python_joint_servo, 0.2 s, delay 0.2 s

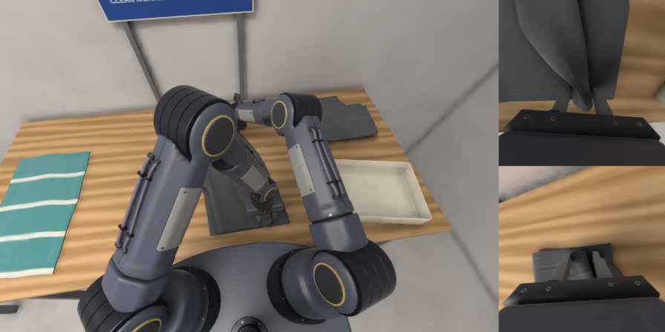R joints -11 79 -2 55 -20 23 27, 710 -6 31, 44 23 -87, 0 -97 -26, 42. L joints -48 66 -4 110 -9 16 55, 291 -105 28, -5 -13 -99, 0 -99 13, 42. Torso joints 579. Base. Head -8 58. Camera 42 -11 778, 52 -7 -85, -14 -99 0
right.servo_j([-0.193, 1.373, -0.029, 0.953, -0.352, 0.401, 0.473])
right.gripper.move(0.042)
left.servo_j([-0.837, 1.144, -0.077, 1.914, -0.162, 0.280, 0.961])
left.gripper.move(0.042)
torso.move(0.579)
base.move(0.000, 0.000, 0.000)
head.move(-0.139, 1.012)

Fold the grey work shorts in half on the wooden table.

right.servo_j([-0.269, 1.378, -0.152, 0.937, -0.389, 0.465, 0.537])
right.gripper.move(0.074)
left.servo_j([-0.874, 1.160, -0.074, 1.862, -0.147, 0.330, 0.983])
left.gripper.move(0.074)
